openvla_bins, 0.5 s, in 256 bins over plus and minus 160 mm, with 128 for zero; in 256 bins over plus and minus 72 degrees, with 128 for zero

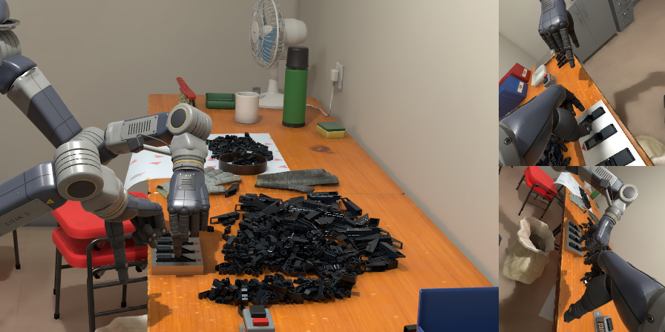R -183 154 1334, 21 92 34, 30 -39 87, 72, tips 15 -12 123, 16 105 124, 6 43 74, -9 40 67, -21 39 59. L -134 148 1511, -5 96 28, -6 -28 96, 16, tips 15 -25 125, 15 -68 126, 6 -43 74, -10 -40 66, -21 -39 60. Base. Camera 1377, 4 -96 -28

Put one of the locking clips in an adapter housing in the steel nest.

128 128 128 128 128 128 191 128 128 128 128 128 128 128 128 128 128 128 128 128 128 128 128 123 126 128 128 128 40 128 128 128 128 128 128 128 128 128 128 128 128 128 128 128 128 128 128
